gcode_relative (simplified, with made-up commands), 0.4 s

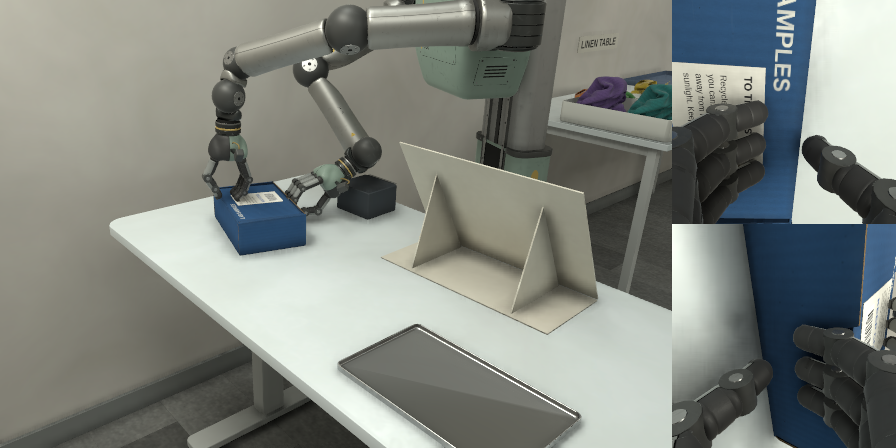R 485 -22 792, 83 8 -55, 54 5 84, 14, tips 0 -17 145, 23 15 147, 0 15 147, -23 16 146. L 659 -18 849, 6 1 -100, 99 8 7, 24, tips 0 21 145, 23 -20 146, 0 -20 146, -23 -20 146. Base. Camera 837 1413 1361, -28 -88 -38, -95 30 2

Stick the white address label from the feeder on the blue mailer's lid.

T1 G91 G1 X0.3 Y0.0 Z-0.2 A0.0 B0.0 C0.0 S14.5
T2 G91 G1 X-23.4 Y-0.9 Z-1.4 A0.0 B0.0 C0.0 S23.9
T2 M100 (index) 0.0 -0.9 0.3
